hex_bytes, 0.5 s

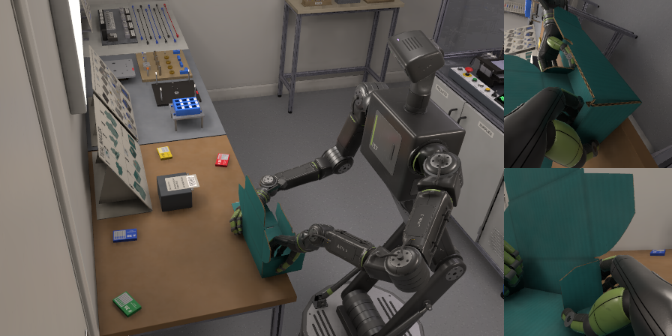R 42 1263 1327, 5 51 -86, -81 -49 -33, 57, tips 32 18 123, 21 90 125, 4 91 125, -12 85 122, -27 87 109. L 127 1245 1160, -46 85 -26, 36 -9 -93, 22, tips 13 -30 123, 24 -66 125, 4 -67 123, -12 -67 121, -27 -68 110. Base. Camera 1278, 2 60 80, 100 -4 0

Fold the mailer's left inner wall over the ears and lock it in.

89686679A81080F81341881D7F67F78008008008008008008008008008008008008677A289E80F9FE82B2A280791C80C7E670C8077FF70480A7FF6F98078097377E2800800800
